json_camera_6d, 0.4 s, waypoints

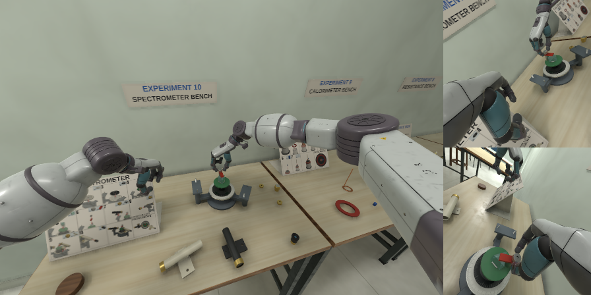R -6 119 829, 0 88 48, -100 0 1, 12, tips 20 37 153, 25 82 154, 9 56 87. L -282 163 619, 0 87 49, -19 48 -86, 18, tips 24 -31 133, 25 -86 135, 9 -54 93. Base. Head -9 29. Camera 1558, 0 -88 -48
{"right": {"position": [-0.006, 0.119, 0.829], "rotation": [-0.011, 0.476, -0.879, -1.000, -0.001, 0.012], "gripper": 0.012, "thumb": [0.020, 0.037, 0.153], "index": [0.025, 0.082, 0.154], "middle": [0.009, 0.056, 0.087]}, "left": {"position": [-0.282, 0.163, 0.619], "rotation": [0.981, 0.094, -0.168, -0.193, 0.479, -0.857], "gripper": 0.018, "thumb": [0.024, -0.031, 0.133], "index": [0.025, -0.086, 0.135], "middle": [0.009, -0.054, 0.093]}, "base": [0.000, 0.000, 0.000], "head": [-0.150, 0.503]}

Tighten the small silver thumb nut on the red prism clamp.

{"right": {"position": [-0.006, 0.119, 0.829], "rotation": [-0.012, 0.476, -0.879, -1.000, -0.001, 0.013], "gripper": 0.000, "thumb": [0.005, 0.047, 0.153], "index": [0.039, 0.072, 0.155], "middle": [0.009, 0.055, 0.087]}, "left": {"position": [-0.282, 0.163, 0.619], "rotation": [0.981, 0.094, -0.168, -0.193, 0.478, -0.857], "gripper": 0.018, "thumb": [0.024, -0.031, 0.133], "index": [0.025, -0.086, 0.135], "middle": [0.009, -0.054, 0.093]}, "base": [0.000, 0.000, 0.000], "head": [-0.152, 0.503]}
